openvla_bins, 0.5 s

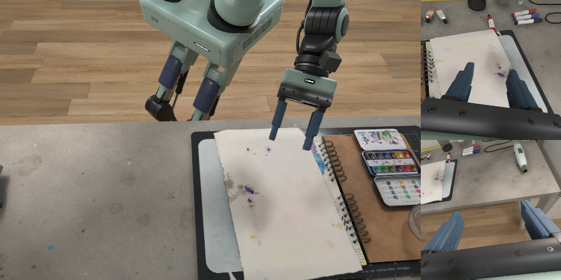R -303 -366 656, 8 100 -4, -99 8 -10, 94. L 150 -2 568, -29 96 2, -94 -29 16, 54. Camera 1350, 5 -60 -80

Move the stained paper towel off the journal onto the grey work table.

128 128 128 128 128 128 255 126 174 154 141 117 110 147
